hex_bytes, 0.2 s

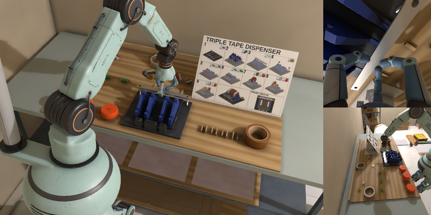R 42 971 1126, -1 100 0, 28 0 96, 20, tips 0 -26 133, 8 10 130, -11 10 129. Base. Camera 1035, 2 69 72, 100 -3 0

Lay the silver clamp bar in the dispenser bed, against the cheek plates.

7D47BE811800800800F75800800800800800800800800800800800800
